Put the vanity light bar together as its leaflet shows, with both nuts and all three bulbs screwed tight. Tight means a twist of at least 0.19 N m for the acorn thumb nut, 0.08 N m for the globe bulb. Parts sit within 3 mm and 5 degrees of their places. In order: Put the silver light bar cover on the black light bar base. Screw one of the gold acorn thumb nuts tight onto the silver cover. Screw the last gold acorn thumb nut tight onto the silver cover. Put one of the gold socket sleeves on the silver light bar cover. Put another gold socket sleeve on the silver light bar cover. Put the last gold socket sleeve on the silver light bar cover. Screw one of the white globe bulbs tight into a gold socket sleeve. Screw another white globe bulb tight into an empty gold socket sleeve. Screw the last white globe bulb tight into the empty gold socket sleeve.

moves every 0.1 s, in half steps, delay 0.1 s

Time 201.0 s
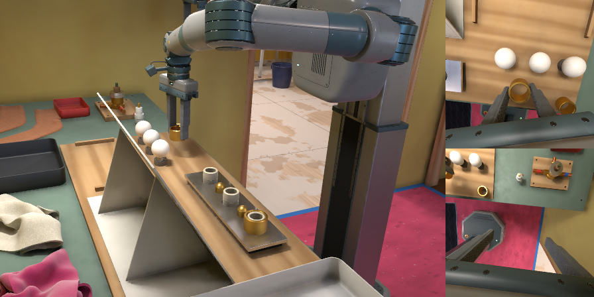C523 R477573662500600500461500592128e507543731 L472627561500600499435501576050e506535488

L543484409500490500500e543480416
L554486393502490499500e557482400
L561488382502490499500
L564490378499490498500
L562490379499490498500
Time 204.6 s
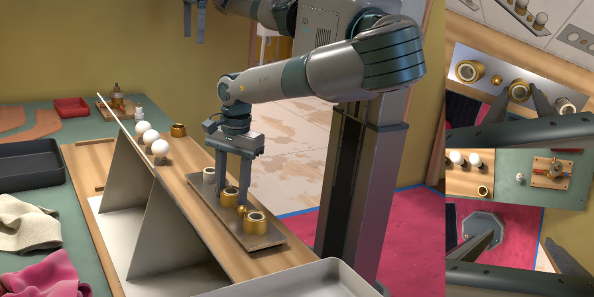C523 R477573662500600500461500592128e507543732 L511635482500600500417500556050e568537427

hold
hold
L504492500
L504480500
L505460502
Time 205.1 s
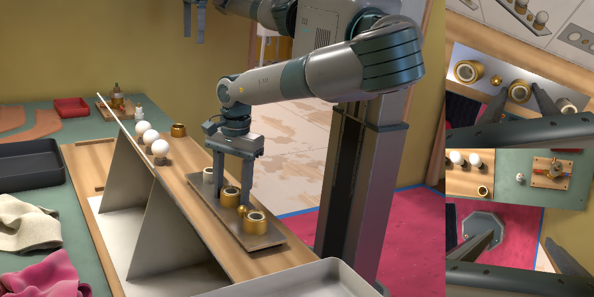C523 R477573662500600500461500592128e507543732 L511636482500600500417500556062e568537427

L501436504
L495418515
L487412535e477446517
L477424560
L469448584
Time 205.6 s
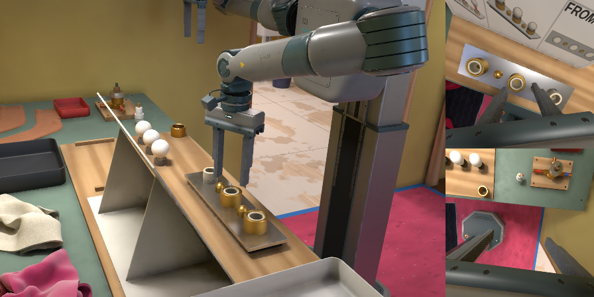C523 R477573662500600500461500592128e507543732 L509621485500600500417500556062e568530427

L464472603
L460488615500502500500e389484563
L460496623e384488573
L458500629e382490584
L459500630e385498592
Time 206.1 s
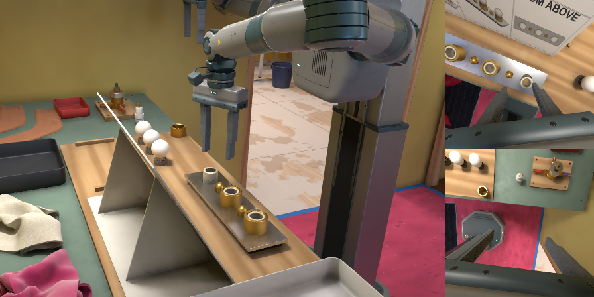C523 R477573662500600500461500592128e507543731 L501616508500600499418501557062e548524439

L458498633e389500599
L458498633503500501508e399498601
L458500633
L457502631
L456500629501502502500
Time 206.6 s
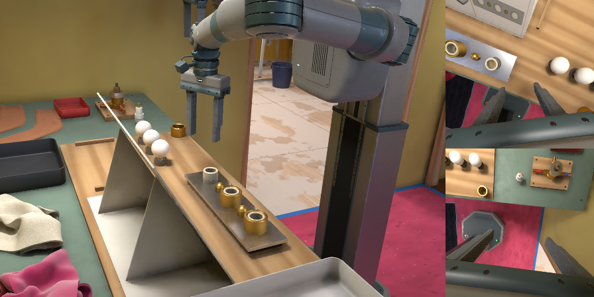C523 R477573662500600500461500592128e507543731 L491617537500600500418501557070e525523460

L457500627
L457500627e434510616
L459498626e442508620
L460496628e449508621
L461496630e455514621
